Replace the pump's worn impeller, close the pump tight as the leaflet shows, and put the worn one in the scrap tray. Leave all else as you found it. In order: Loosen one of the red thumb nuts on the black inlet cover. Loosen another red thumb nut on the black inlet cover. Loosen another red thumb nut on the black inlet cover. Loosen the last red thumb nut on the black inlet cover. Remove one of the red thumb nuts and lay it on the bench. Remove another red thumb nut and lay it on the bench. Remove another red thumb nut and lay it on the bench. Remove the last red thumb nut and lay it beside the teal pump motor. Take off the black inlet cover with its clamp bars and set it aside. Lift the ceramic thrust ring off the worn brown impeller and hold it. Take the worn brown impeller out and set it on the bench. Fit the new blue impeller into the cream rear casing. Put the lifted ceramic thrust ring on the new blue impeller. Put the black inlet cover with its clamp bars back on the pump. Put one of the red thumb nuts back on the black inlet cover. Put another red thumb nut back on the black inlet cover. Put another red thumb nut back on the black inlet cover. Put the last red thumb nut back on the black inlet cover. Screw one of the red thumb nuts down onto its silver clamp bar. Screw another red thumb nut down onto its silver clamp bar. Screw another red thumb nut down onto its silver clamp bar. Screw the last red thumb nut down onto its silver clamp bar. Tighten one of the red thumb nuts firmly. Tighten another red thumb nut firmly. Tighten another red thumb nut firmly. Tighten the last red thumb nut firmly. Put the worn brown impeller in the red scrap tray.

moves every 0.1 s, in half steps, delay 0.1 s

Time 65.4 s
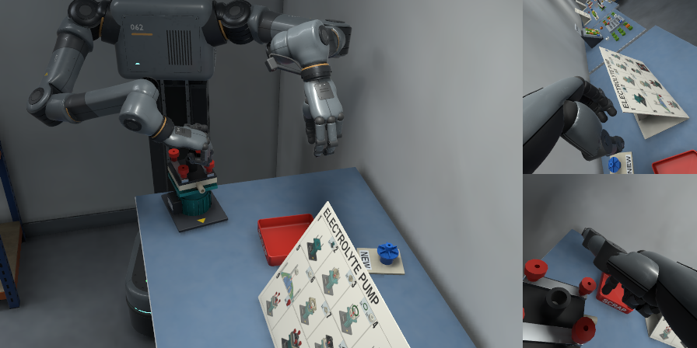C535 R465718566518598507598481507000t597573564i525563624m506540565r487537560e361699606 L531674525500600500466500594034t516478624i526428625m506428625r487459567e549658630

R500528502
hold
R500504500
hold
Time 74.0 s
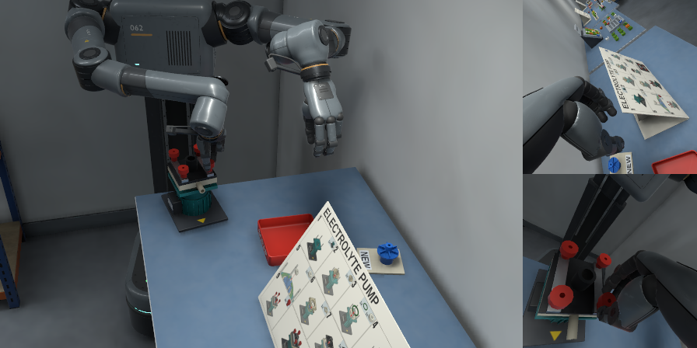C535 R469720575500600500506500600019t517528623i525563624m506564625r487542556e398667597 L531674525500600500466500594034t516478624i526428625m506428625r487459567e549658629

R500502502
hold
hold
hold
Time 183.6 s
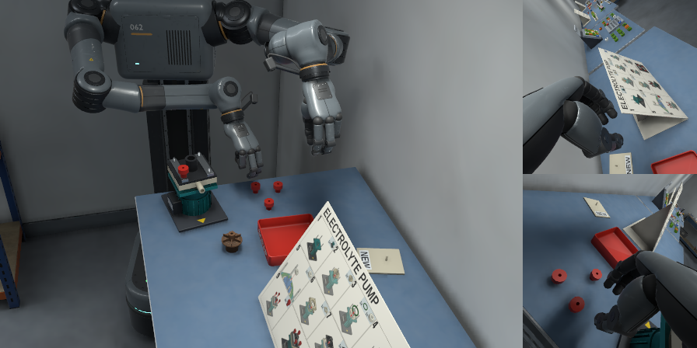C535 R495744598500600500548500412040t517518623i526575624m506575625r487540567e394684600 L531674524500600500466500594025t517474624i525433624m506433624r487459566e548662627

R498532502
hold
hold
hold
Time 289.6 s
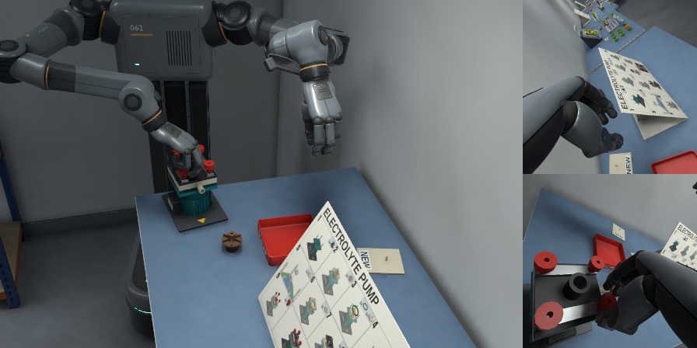C535 R453721568500600500595500469033t517522624i526571625m506572625r487541567e344665602 L531674525500600500466500594025t517474624i525433624m506433624r487459566e548663627

R500500498500504500500t500506500i500496500m500495500
R500500500500506500500i500495500m500495500
R498500502500506502500t500505500i500495500m500495500
R498500500500506502500t500499500i500495500m500495500
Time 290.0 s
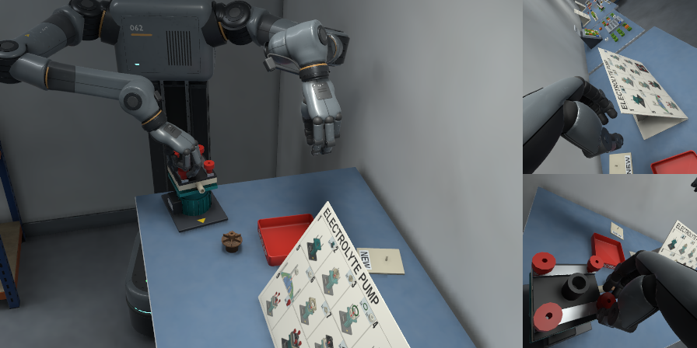C535 R453721568500600500594500466025t516526624i525568625m506567625r487541567e344665602 L530674524500600500466500594025t517474624i525433624m506433624r487459566e548663627

R500500500500506500500i500495500m500499500
R500500500500510500500t501506498i500498499m500497498r500500499
R498500500500524500500t502517496i500494498m500493497r500500497
R498500500500538500500t503523493i499491497m500490496
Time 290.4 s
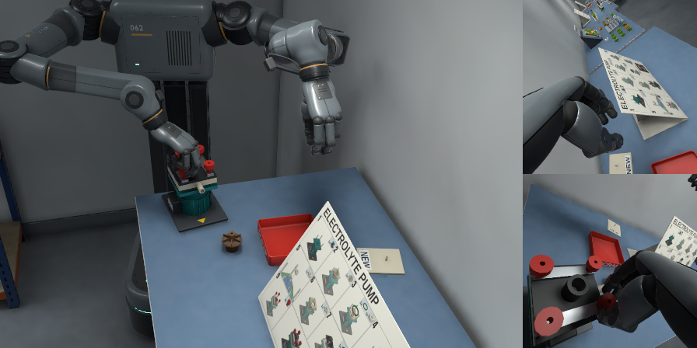C535 R453721568500600500592500461022t516526624i525564625m506565625r487541567e344666602 L531674525500600500466500594025t517474624i525433624m506433624r487459566e548663627

R500500500498554500500t502517495i499492497m500492497r500500497
R500500500498568500500t504517495i499491497r500500497
R502500500500574500500t505519494i499489496m500490496r500500497
R502500500500566500500t507522493i499488497m500489496r500500497e536514487
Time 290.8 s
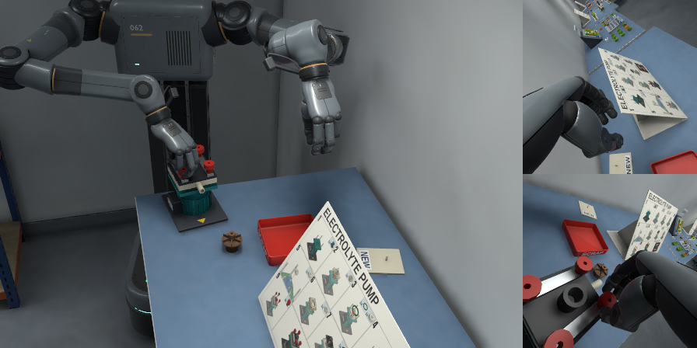C535 R453721568500600500570500429018t513529623i525564624m506564624r487541563e346670602 L530673525500600500466500594025t517474624i525433624m506433624r487459566e548663627

R502498500500540500500t508524492i499488496m500488495r500500497
Rt509524492
Rr500501497
R500500500t511525491
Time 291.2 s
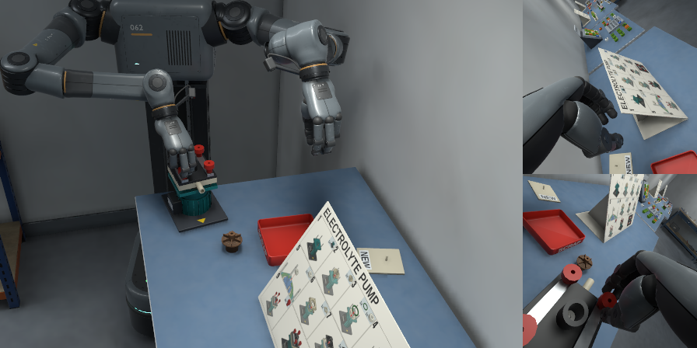C535 R453721568501600500545500411018t512529623i525563624m506564624r487541559e350672600 L531674525500600500466500594025t517474624i525433624m506433624r487459566e548662627

hold
Rr500501499
hold
hold
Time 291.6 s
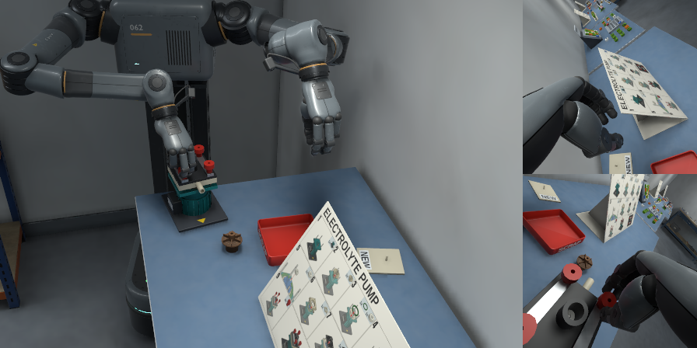C535 R453721568500600500545500411018t513529623i525563624m506564624r487542557e350672600 L530673525500600500466500594025t517474624i525433624m506433624r487459566e548662627

Rt510524492
R500500500500498500500t505512497i499495498m500495498
R500500500500496500500t500499500i500501500m500500501
R500500500500496500500m500501500
R500500500500496500500t500499500i500501500m500502500
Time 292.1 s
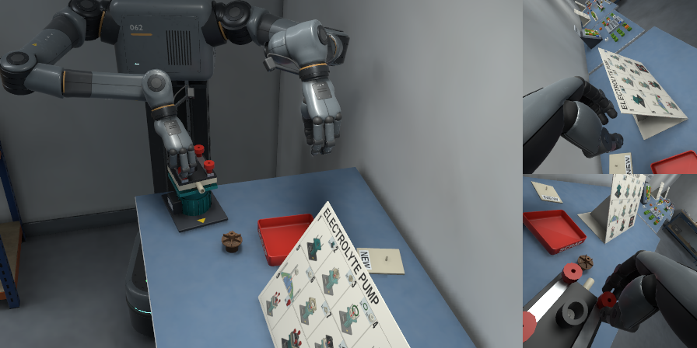C535 R453721568501600500547500412020t513528623i525564624m506564624r486542557e350672600 L530674525500600500466500594025t517474624i525433624m506433624r487459566e548662627

R500500500500496500500t500499500i500502500m500502499
R500500502500496500500t500497500i500503500m500503500
Rt502493500i501508500m500507500r500499504
Rt503494500i501506500r500499505
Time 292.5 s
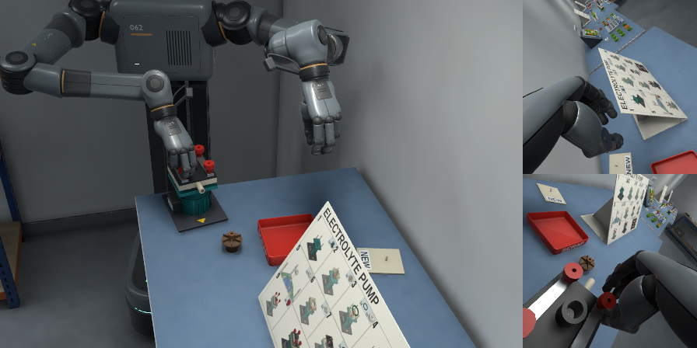C535 R453721568500600500550500413024t512526623i525567624m506567624r486542557e349672600 L530674525500600500466500594025t517474624i525433624m506433624r487459566e548662627

Rt503496500r500499505
Rt502499500r500499505
R500496500500498500500t502498500i500503500m500503500r500499505
R500482500500484500500
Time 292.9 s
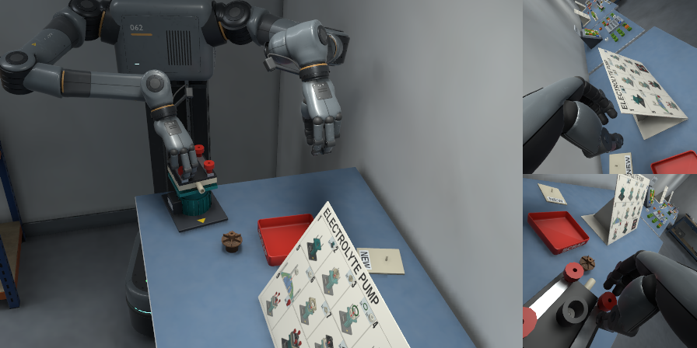C535 R453721568500600500550500414036t516520623i526573624m506573624r487541563e349672600 L531674525500600500466500594025t517474624i525433624m506433624r487459566e548662627

R502468500500468500500
R507468503500438500500r500500501
R513476506502410500500
R517484508502404498500e499448496
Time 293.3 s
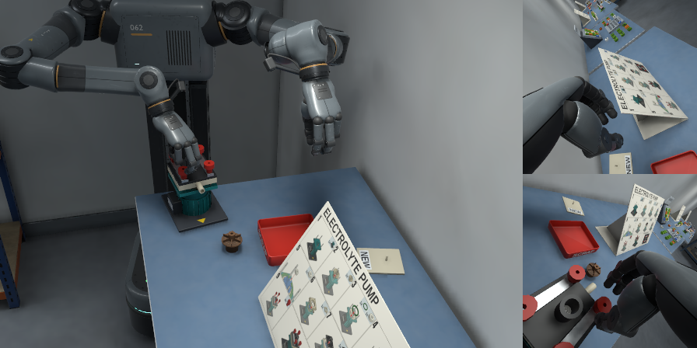C535 R454716569500600500571500430040t517519623i526575624m506575624r487540566e346668601 L530674525500600500466500594025t517474624i525433624m506433624r487459566e548662627

R519490507502406498500
R521492507500408498500
R524494511500406498500
R524498513502404500500
